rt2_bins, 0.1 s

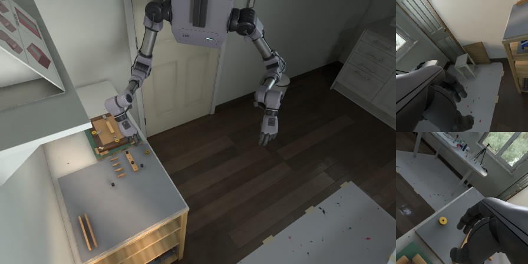R 456 -271 95, 2 2 -100, 61 79 3, 35, tips 15 21 124, 23 72 125, 5 72 125, -11 40 66, -27 37 59. L 401 401 202, 1 0 -100, -100 1 -1, 34, tips 15 -23 124, 23 -71 125, 5 -71 125, -11 -40 66, -27 -38 60. Base. Camera 1288 117 1142, -68 -4 -73, -14 99 8

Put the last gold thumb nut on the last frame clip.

0 131 141 121 128 127 143 161 128 128 128 128 128 128 128 128 128 128 128 128 128 128 128 128 128 128 128 128 128 165 128 128 128 128 128 128 128 128 128 128 128 128 128 128 128 128 128 128
